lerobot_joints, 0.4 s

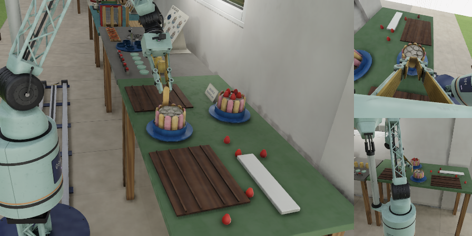R joints -37 26 121 -47 63 146, 582 145 161, 19 -68 -71, -97 -26 0, 25. Torso joints 15. Base. Camera 478 -1209 743, 11 87 -47, 99 -9 7
{"j1.pos": -37.4, "j2.pos": 25.6, "j3.pos": 121.2, "j4.pos": -46.9, "j5.pos": 63.4, "j6.pos": 145.5, "grip.pos": 14, "t1.pos": 15.1, "forward.pos": 0.0, "left.pos": 0.0, "turn_left.pos": 0.0}

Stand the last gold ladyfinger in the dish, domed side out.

{"j1.pos": -36.7, "j2.pos": 26.9, "j3.pos": 122.8, "j4.pos": -48.4, "j5.pos": 60.6, "j6.pos": 147.7, "grip.pos": 12, "t1.pos": 15.2, "forward.pos": 0.0, "left.pos": -0.1, "turn_left.pos": 0.0}
